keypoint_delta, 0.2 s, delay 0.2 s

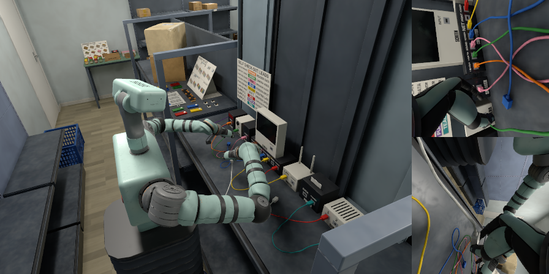R 78 767 1003, 17 71 68, -97 0 24, 3, tips 13 28 104, 13 50 105, 6 38 53. L 81 813 1278, 12 71 70, -99 0 17, 21, tips 13 -16 104, 13 -62 105, 6 -37 62. Base. Camera 882, -4 53 85, 100 7 0

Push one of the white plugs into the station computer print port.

R515491505540498479553498487t502515495i503486495m500500501 L500499500505501499496501501t500500500m500500500
